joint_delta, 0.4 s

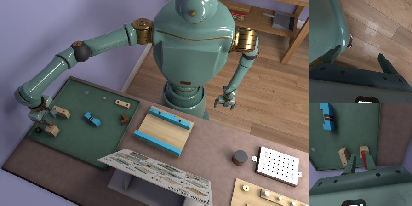R joints 108 57 -90 42 128 -119 -60, 558 -591 967, 0 -1 -100, 100 -8 0, 28. L joints -31 23 -21 77 12 -34 37, 21 302 416, 0 0 -100, 0 100 0, 110. Torso joints 244. Base. Camera 953 -11 1871, -52 -12 -85, -17 99 -3

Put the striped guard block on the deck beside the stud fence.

R500501500500499501500500 B488589500
